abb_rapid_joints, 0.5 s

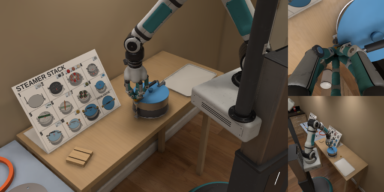R joints -45 23 117 0 40 -164, 386 329 1014, 0 0 -100, -88 -48 0, 11, tips 0 -14 147, 13 -4 146, 8 11 146, -8 11 147, -13 -5 147. Torso joints 774. Base. Camera -522 874 1763, 68 -44 -58, -55 -83 -2
MoveAbsJ [-45.1,22.7,117.5,0.3,39.7,-163.9], vmax, fine, tool0;
g_MoveTo 11.2;
Set_thumb [0.0,-13.5,146.9];
Set_index [12.9,-4.4,146.2];
Set_middle [8.2,10.8,146.1];
Set_ring [-8.2,10.9,147.0];
Set_little [-13.1,-4.6,147.1];
Set_torso [774.0];
Set_base [0.0,0.0,0.0];

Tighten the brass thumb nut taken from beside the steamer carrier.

MoveAbsJ [-45.1,23.8,117.3,0.4,39.0,-133.6], vmax, fine, tool0;
g_MoveTo 11.1;
Set_thumb [0.0,-13.4,146.3];
Set_index [13.0,-4.0,146.4];
Set_middle [7.4,10.7,147.0];
Set_ring [-8.8,11.1,147.4];
Set_little [-13.0,-4.2,146.3];
Set_base [-0.1,0.1,0.0];
